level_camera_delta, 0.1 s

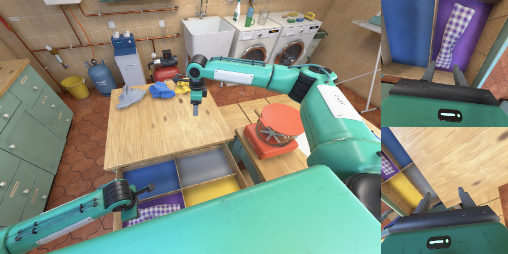R 27 497 515, 0 100 0, 7 0 100, 70. L -223 690 115, 0 100 0, 29 0 -96, 45. Base. Camera 1519, 0 78 62, 100 0 0

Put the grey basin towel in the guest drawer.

R500500500 L486486517501488500493 B500500500
